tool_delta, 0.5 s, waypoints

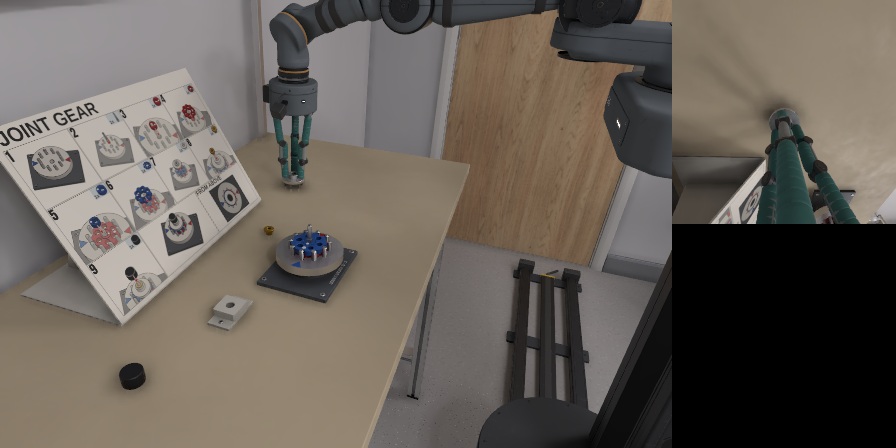R -86 424 984, -2 100 0, 88 2 47, 24. Base. Camera 464, 1 50 87, 100 -2 0

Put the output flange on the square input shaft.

R454483449500499493497 B500500500
